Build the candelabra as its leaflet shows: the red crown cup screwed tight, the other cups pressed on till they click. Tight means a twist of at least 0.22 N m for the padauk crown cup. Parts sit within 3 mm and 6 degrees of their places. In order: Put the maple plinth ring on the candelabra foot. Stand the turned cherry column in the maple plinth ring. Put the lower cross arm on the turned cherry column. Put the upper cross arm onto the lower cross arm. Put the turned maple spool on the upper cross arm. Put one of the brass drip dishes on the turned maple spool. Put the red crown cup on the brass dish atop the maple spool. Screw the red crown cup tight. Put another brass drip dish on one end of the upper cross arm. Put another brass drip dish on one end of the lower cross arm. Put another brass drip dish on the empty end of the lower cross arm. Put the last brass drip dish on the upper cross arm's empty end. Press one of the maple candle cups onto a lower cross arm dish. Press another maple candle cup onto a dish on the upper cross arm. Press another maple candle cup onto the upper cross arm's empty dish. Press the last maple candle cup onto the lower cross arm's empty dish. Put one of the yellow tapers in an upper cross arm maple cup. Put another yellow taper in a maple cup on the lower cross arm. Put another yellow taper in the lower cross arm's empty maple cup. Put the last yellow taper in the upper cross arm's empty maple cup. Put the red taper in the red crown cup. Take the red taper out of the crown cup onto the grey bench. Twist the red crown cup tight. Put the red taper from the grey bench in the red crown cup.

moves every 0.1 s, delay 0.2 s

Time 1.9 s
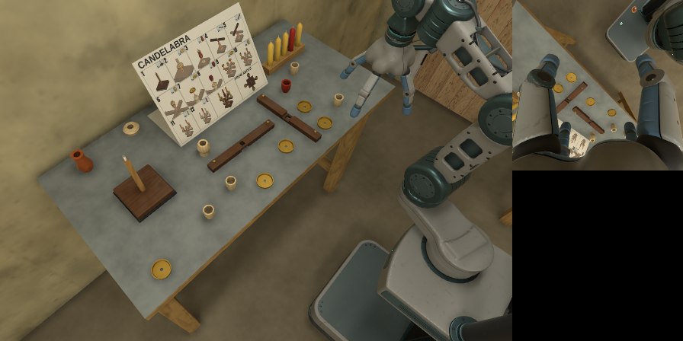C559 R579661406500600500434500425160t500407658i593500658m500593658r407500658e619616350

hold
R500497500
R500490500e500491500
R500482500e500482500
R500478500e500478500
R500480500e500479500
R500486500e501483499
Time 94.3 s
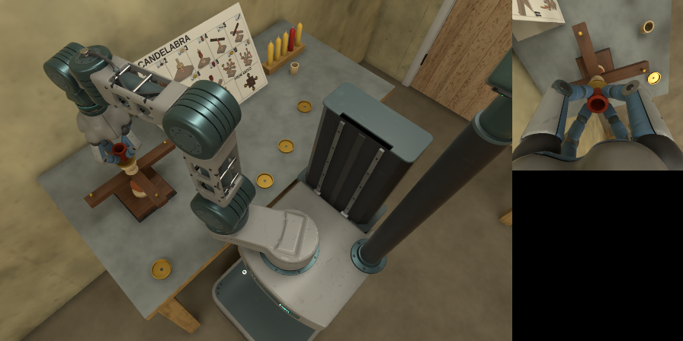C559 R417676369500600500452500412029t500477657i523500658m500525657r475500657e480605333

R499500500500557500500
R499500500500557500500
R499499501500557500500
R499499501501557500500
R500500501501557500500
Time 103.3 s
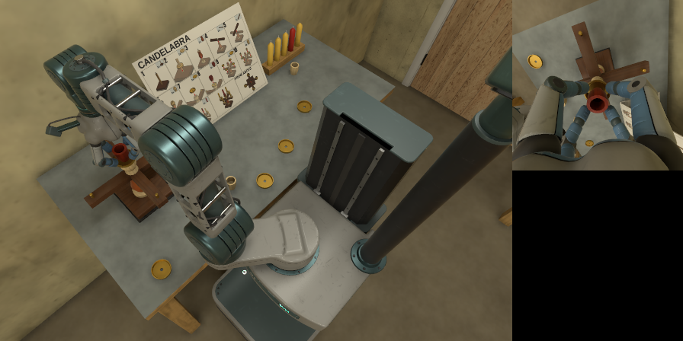C559 R417676369499600500508500600046t500467657i532500658m500533657r467500658e474606324

R500500500500443499500
R500500500500443500500
R500500500500443500500e506499509
R500500500500443500500
R500499501500443500500
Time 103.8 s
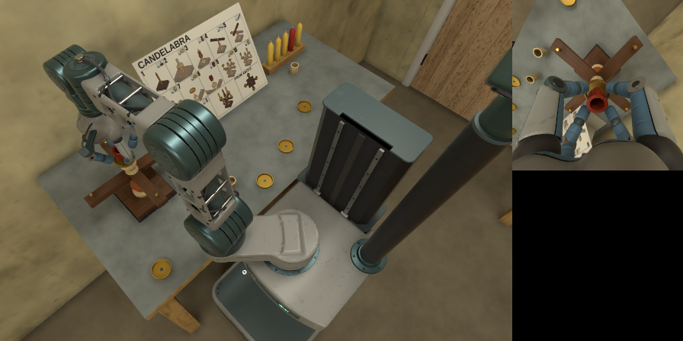C559 R417677369500600500417500556046t500467657i532500658m500533657r467500658e476606327

R501500500500443500500
R500500500500443500500
R500500500500442499500
R500500500500442499500
R500500500500443500500
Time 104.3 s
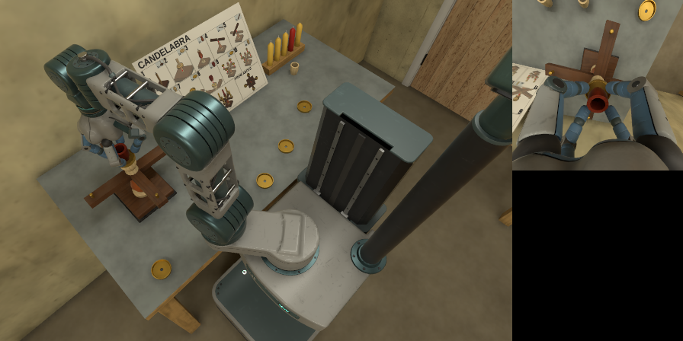C559 R417676369500600500411500455046t500467657i532500658m500533657r467500658e478605331

R500500500499443500500
R500500500500443500500
R500500500500443500500
R500499499500443500500
R500499500500443500500t500504501i494500500m500495500r505500500
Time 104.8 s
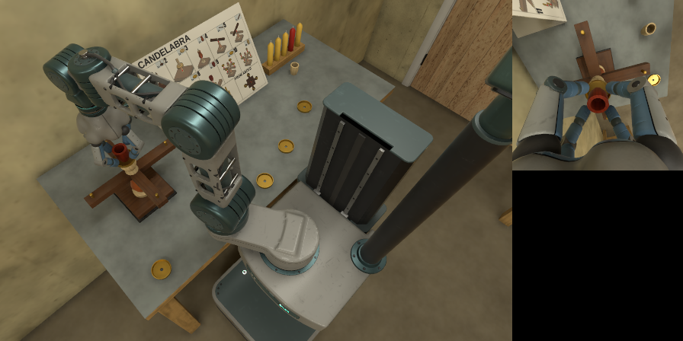C559 R417677369500600500495500400046t500467657i532500658m500533657r467500658e481605336

R500500500500443500500
R501500500499446500500t500504500i494500500m500495500r505500500
R500500500499466500500t500506500i494500500m500495500r505500500
R500500500t500506500i494500500m500495500r505500500
R500500499500498501500t500505500i494500500m500495500r505500500
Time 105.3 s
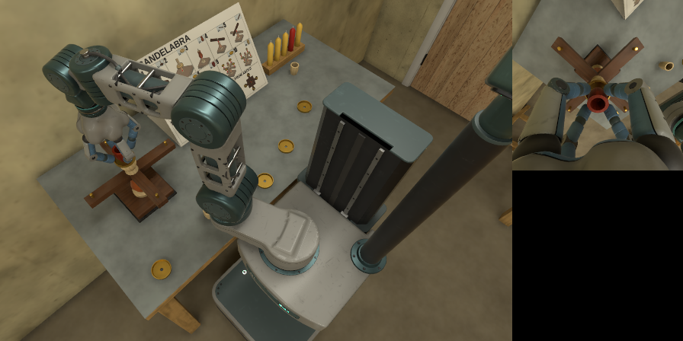C559 R417676369501600500582500442037t500471658i527500658m500528657r472500658e483605341

Rt500501499i497500498m500498499r502500499
Rt500506497i489500495m500490496r510500496
R500501500500504500500t500512494i481500490m500483491r518500491
R500500500500524500500t500515493i477500488m500479489r522500489
R500500500500545500500t500512495i481500491m500482492r519500491
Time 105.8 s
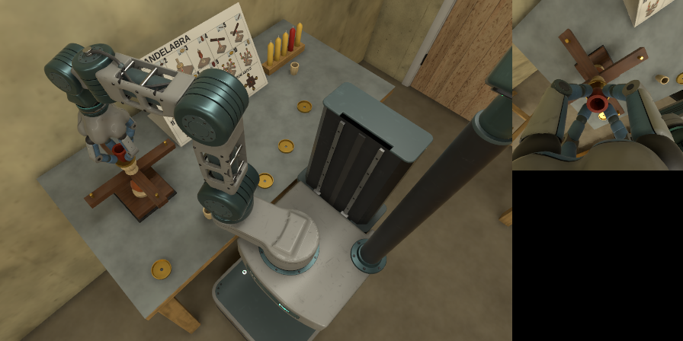C559 R417676369500600500584500446031t500475657i524500658m500525658r475500658e484605341

R500500500500556500500t500510496i483500492m500485493r516500493
R500500500500557500500t500511495i481500491m500483492r518500491
R499500500500557499500t500513494i479500489m500481490r520500490
R499500500500558499500i478500489m500480490r521500489
R500500500500558500500
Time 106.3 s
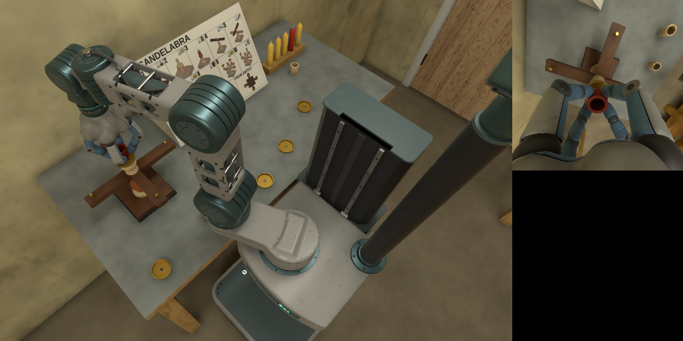C559 R417677369500600500514500401029t500476657i524500657m500524657r475500657e481605336

R500499500501558500500r521500490
R500499501500557500500
R499500501500557500500
R500500501500558500500
R500499501500558500500
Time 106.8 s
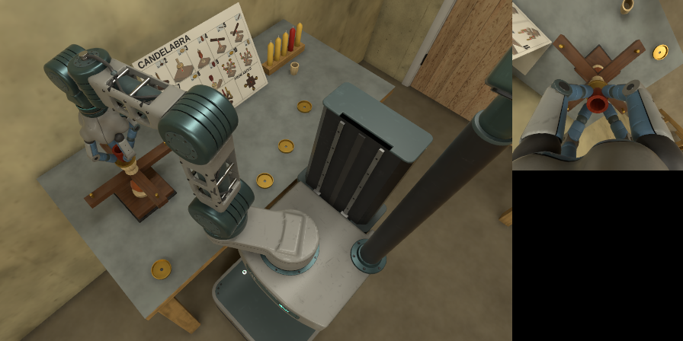C559 R417677369500600500420500440029t500476657i524500657m500524657r476500657e478605331

R500499501500557500500
R500500501500557500500
R500500501500558500500
R500499501500558499500
R500500501500557499500
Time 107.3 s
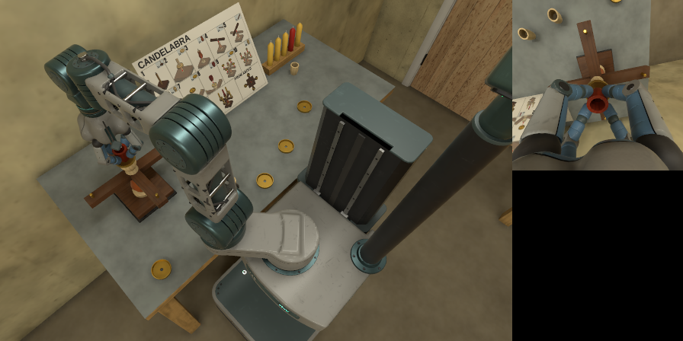C559 R417677369500600500408500540029t500476657i524500657m500524657r476500657e476606327

R500500501500557500500
R500499501501558500500
R500500501500558500500
R500500501500557500500
R500500501500557500500
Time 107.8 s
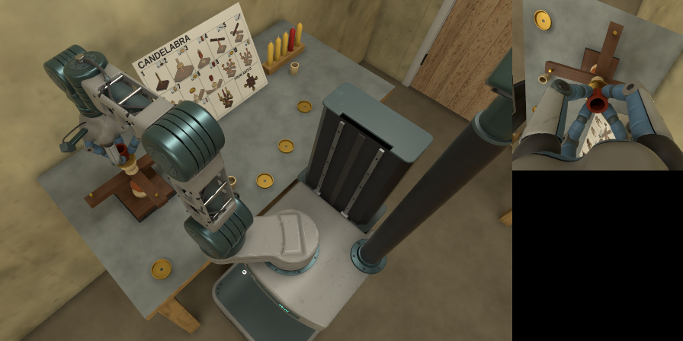C559 R417677369500600500491500600029t500476657i524500657m500524657r475500657e473606324

R500500500500558500500
R500500500501558500500
R500500500500557500500
R500500500500557500500t500510496i483500492m500485493r516500492
R500500500500557500500t500503499i494500498m500495498r506500498
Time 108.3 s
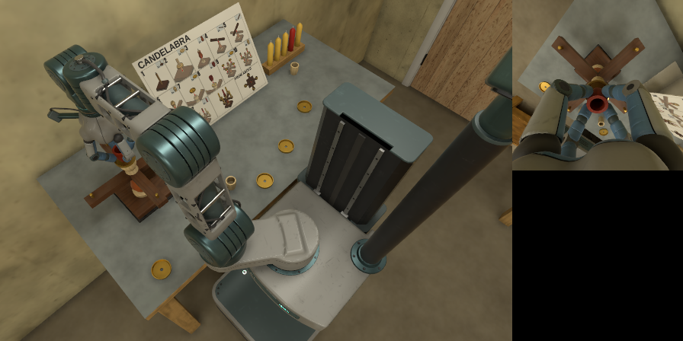C559 R417677369500600500583500556029t500476657i524500657m500524657r475500657e472607322

R500500500500550500500t500499500i501500500m500501500r499500500
R500500500500510500500t500497500i503500500m500503500r497500500
R500500500500468500500t500495500i505500500m500505500r495500500
R500500500500447500500t500493500i508500500m500507500r493500500
R500500500500442500500m500505500
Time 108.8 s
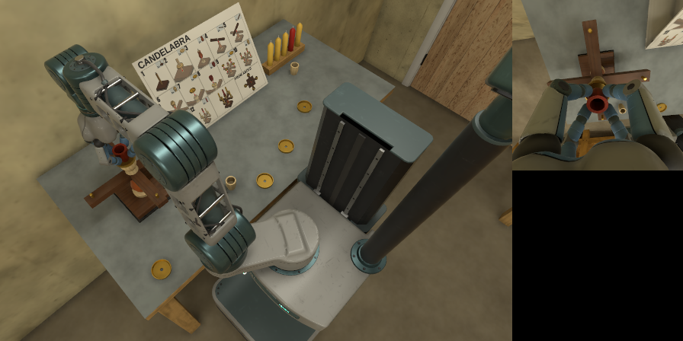C559 R417677369500600500600500501035t500473657i526500658m500527657r473500658e471607322

R500500499500442500500t500497500i504500500r497500500
R500500500500443500500
R500499500500443500500r501500500
R500500500500442500500
R500500500500442500500
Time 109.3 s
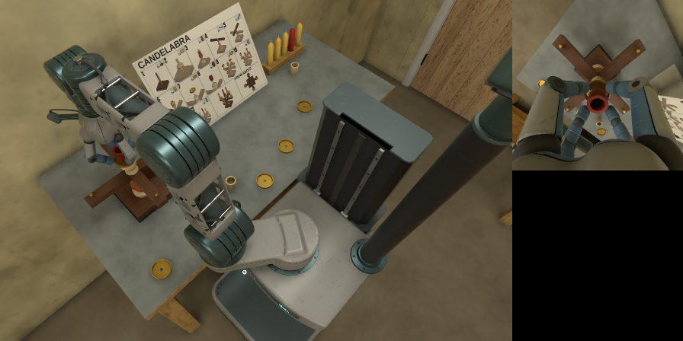C559 R417677369500600500549500587046t500467657i533500658m500533657r467500658e473607323

R500500500500443500500
R500500500500443500500
R500500500499443500500
R500500500500443500500
R501500501500443500500
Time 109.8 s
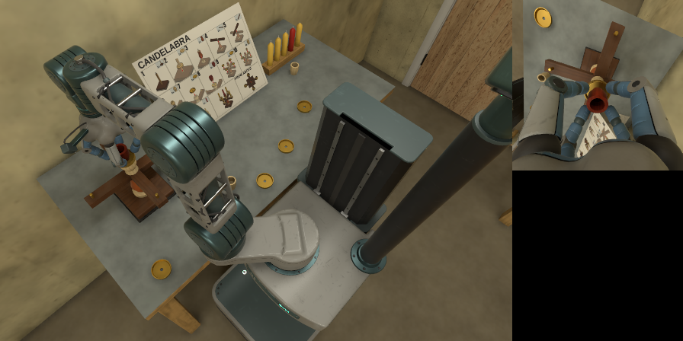C559 R417677369500600500448500585046t500467657i533500658m500533657r468500658e474606325

R500500500500443500500
R500500500500443500500
R500500500500443500500
R500500500500443500500e506499511
R500500500500442500500
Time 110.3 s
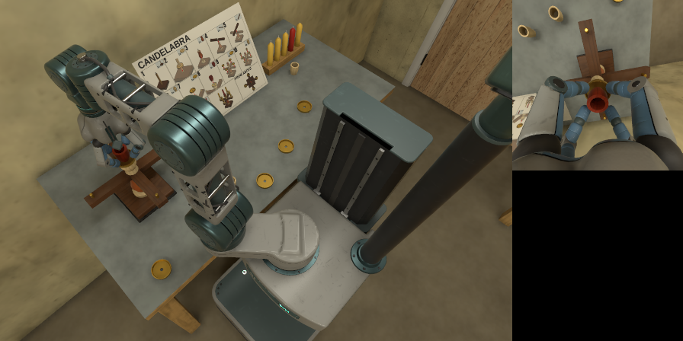C559 R417677369500600500400500497046t500467657i533500658m500533657r468500658e477606328

R500500500500442500500
R500500499500443500500
R500499500500443500500
R500499500500443500500
R500500500500443500500
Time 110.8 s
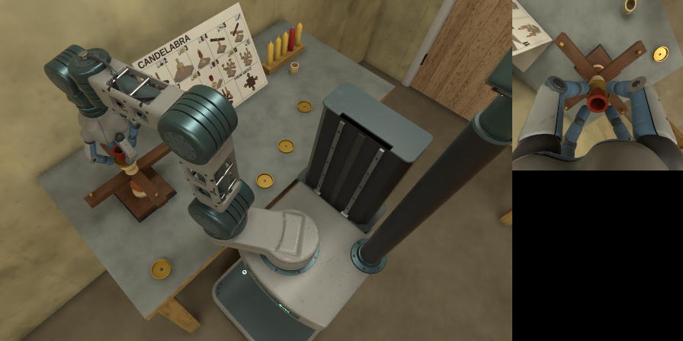C559 R417677369500600500454500411046t500467657i533500658m500533657r468500658e480605334

R500500500500443500500
R501500500500443500500t500504500i494500500m500495500r506500500
R501500500500443500500
R500500500500447500500t500504500i494500499
R500500500500466500500t500504500i494500499m500495500r506500499
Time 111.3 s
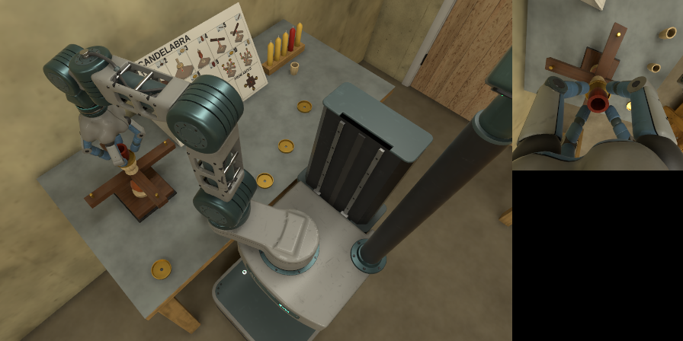C559 R417677369500600500555500417042t500469657i531500658m500531657r470500658e483605339

R500500500t500504500i494500500m500495500r506500500
Rt500504500r501500500
Rt500502500i501500500m500501500
R500500500500504500500t500505497i491500495m500491496r510500495
R500500500500523500500t500511495i481500490m500481491r521500490
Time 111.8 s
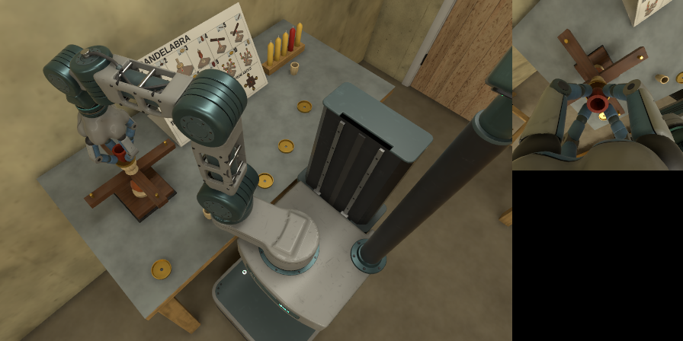C559 R417677369500600500584500445033t500474658i525500658m500526658r474500658e483605341

R500500500500544500500t500515492i473500486m500474486r528500485
R500500500500555501500t500516493i473500486m500474486r528500485
R500499500500557500500t500517492i471500484m500472484r530500483
R500499500500557500500
R500499500500556500500
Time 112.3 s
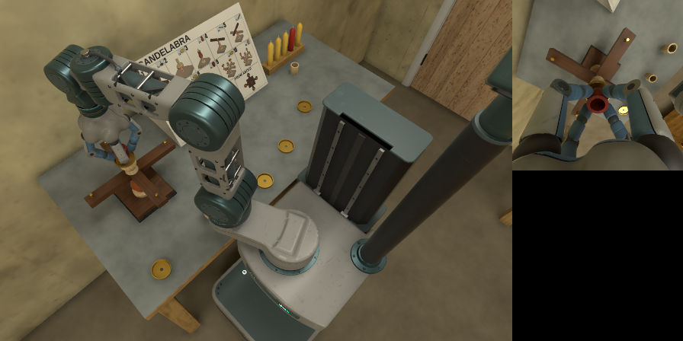C559 R417677369500600500534500406029t500476656i524500657m500524657r476500657e482605337

R500499500500556500500
R500499500500555499500
R500499500500546499500
R500499500501537500500
R500499500501532500500
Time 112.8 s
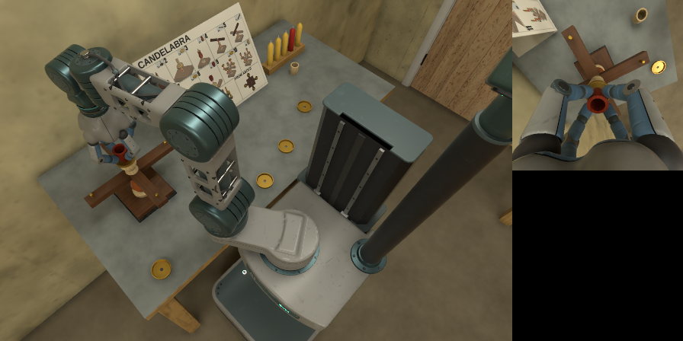C559 R417677369500600500438500421029t500476656i524500657m500524657r476500657e479605332

R500499500500530500500
R500499500500530500500
R500499500500531500500
R500499500500531500500
R500499500500530500500
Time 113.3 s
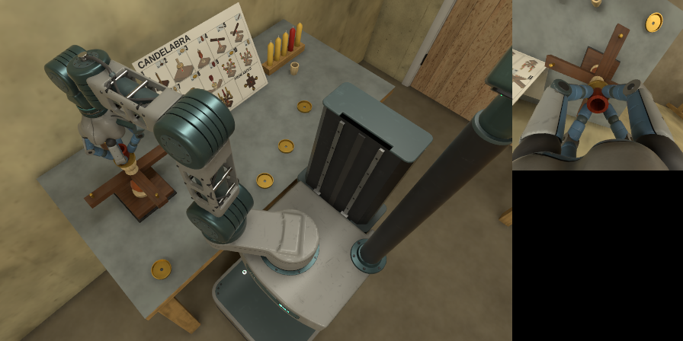C559 R417677369500600500405500469029t500476656i524500657m500524657r476500657e478605330

R500499500500530500500
R500499500500530500500
R500499500500531500500
R500499500500531500500
R500499500500530500500
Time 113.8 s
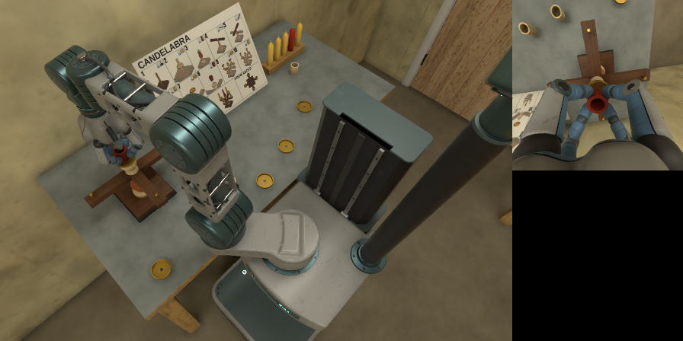C559 R417677369500600500403500525029t500476656i524500657m500524657r476500657e476606328

R500499500500530500500
R500499500500531500500
R500499500500531500500
R500499500500531500500
R500499500500531500500
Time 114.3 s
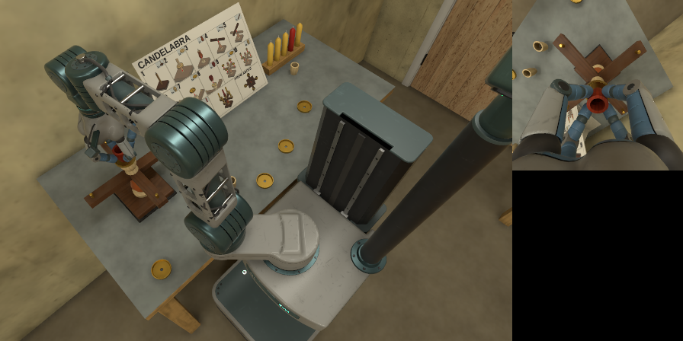C559 R417677369500600500432500573029t500476656i524500657m500524657r476500657e475606326

R500499500500531500500
R500499500500531500500
R500498500500531500500
R500498500500529500500
R500499500500522500500
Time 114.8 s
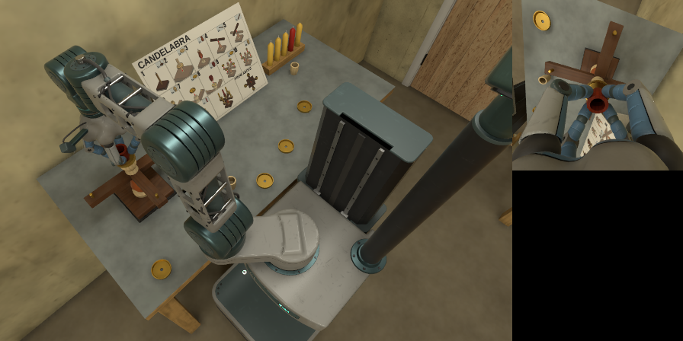C559 R417677369500600500482500598029t500476656i524500657m500524657r476500657e474606324

R500499500500515500500
R500498500500512500500
R500498500500511500500
R500499500500510500500
R500499500500510500500
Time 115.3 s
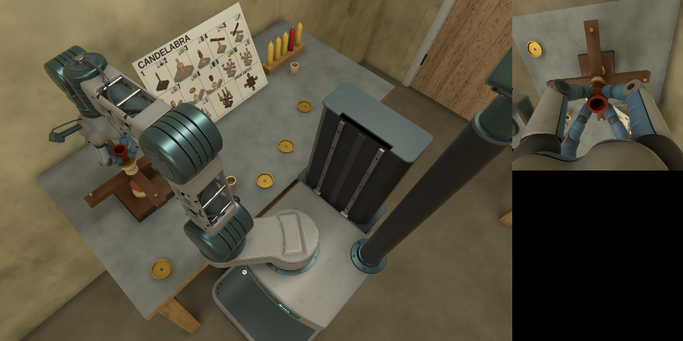C559 R417677369500600500515500599029t500476656i524500657m500524657r476500657e473606324

R500498500500511500500
R500500500500498500500
hold
hold
hold
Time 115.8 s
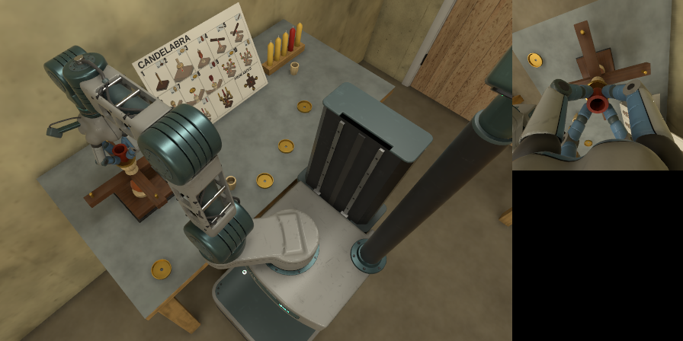C559 R417677369500600500522500597029t500476656i524500657m500524657r476500657e473606324

hold
R500500500500507500500i470501482m499471483r532501481
R500500500500513500500t500518491i469501482m499470483r533501481
R500500500500510500500i469501481r533501480
Ri469501481m499470482r533501480
hold
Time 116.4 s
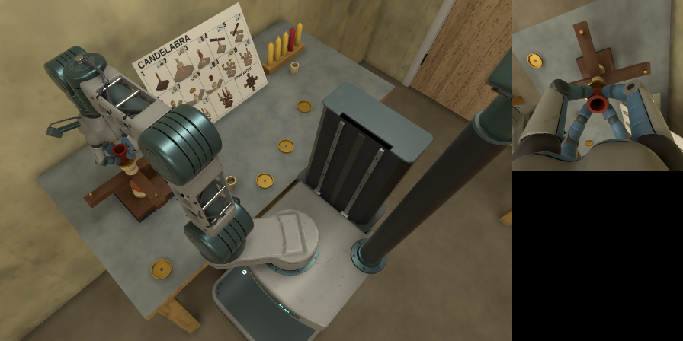C559 R417677369500600500533500595028t500476656i523500657m500524657r476500657e473606324

hold
Rt500509496i483501492m500484493r518501492
Rt500501500i500500501m500500501r499500500
Rt500498500i502500500m500502500r498500500
R500500500t500496500i504500500m500504500r496500500
Rt500490500i511500499m500510499r489500499
Rt500489501i511500500m500511500r489500500
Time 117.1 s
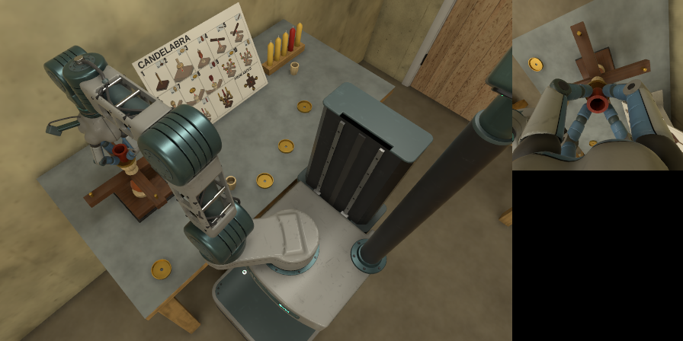C559 R417677369500600500534500594034t500474656i526500657m500527657r473500658e473606323

Rt500493501i508500500m500507500r493500500
hold
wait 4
Rt500505500i496500500m500496500r505500500
hold
Rt500505500i496500500m500496500r505500500
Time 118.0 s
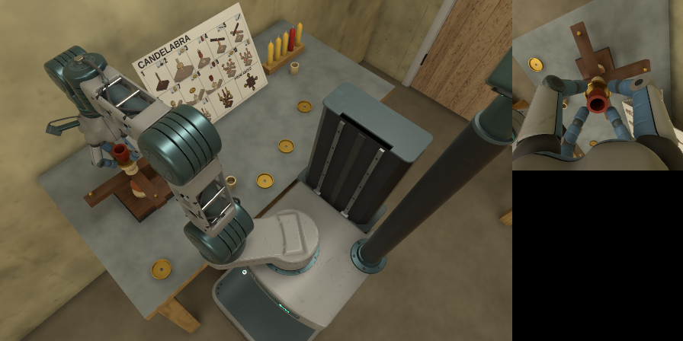C559 R417677369500600500534500594053t500464657i537500657m500536657r464500657e473606324

Rt500505500i496500500m500496500r505500500
Rt500505500i496500500m500496500r505500500
Rt500505500i496500500m500496500r505500500
Rt500505500i496500500m500496500r505500500
Rt500505500i496500500m500496500r505500500
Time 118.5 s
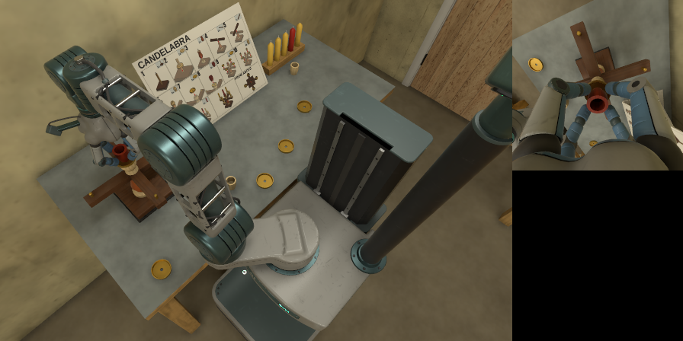C559 R417677369500600500534500594038t500473657i530500657m500530657r472500657e473606324

Rt500500499i496500500m500496500r501500500
Rt500499499i496500500m500496500r499500499
Ri495500500m500501500
Rt500506498i495500498m500495498r509500497
R500500500500488500500t500513495i485500492m500484492r519500492
R500500500500468500500t500516494i480500490m500479490r523500490
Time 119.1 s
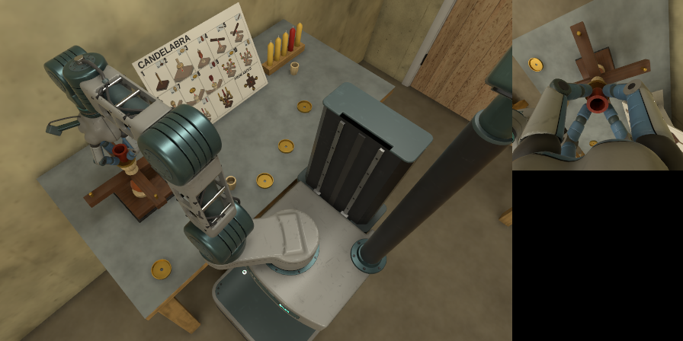C559 R417677369500600500534500594033t500474657i525500658m500526658r473500657e473606323

R500500500500454500500t500514494
R500499500500448500500t500515493i478500489m500477489r524500488
R500499500500447500500t500516492i477500487m500476487r526500486
R500499500500447500500t500517492i476500487m500475487
R500499500500448500500t500518491i475500486m500474486r528500485
